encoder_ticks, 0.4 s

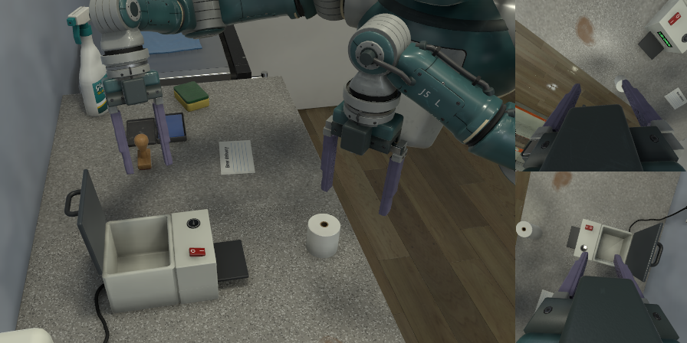R joints 57 61 -35 84 86 -96 -40, 396 -312 1143, 20 31 -93, 82 -57 -1, 50. L joints 78 5 -65 97 80 -115 87, 295 -2 1157, 0 0 -100, 0 -100 0, 80. Torso joints 712. Camera 838 197 1647, -64 -44 -63, -56 83 0
2695,2738,1649,2999,3025,952,1594,50,2939,2109,1313,3149,2963,738,3034,80,712

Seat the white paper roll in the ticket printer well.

2581,2792,1649,3240,3056,995,1668,65,2939,2109,1313,3150,2962,738,3035,80,712
